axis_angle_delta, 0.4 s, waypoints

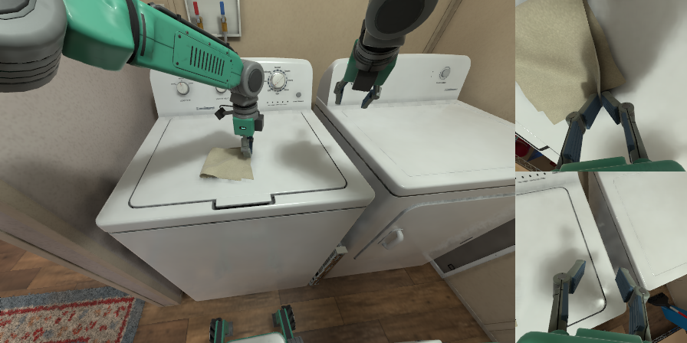R 514 -304 1129, 47 -29 -83, -53 -85 0, 48. L 559 -45 960, 0 -1 -100, 94 -33 0, 3. Base. Head -8 44. Camera 125 -15 1299, 71 -10 -70, -14 -99 0

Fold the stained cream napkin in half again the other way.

right position: 0.0 0.1 0.0
left position: -0.3 1.2 3.2; rotation: -0.63 0.25 -0.74 8.4; gripper: 0.0
base: 0.0 0.0 0.0
head: -0.1 0.0
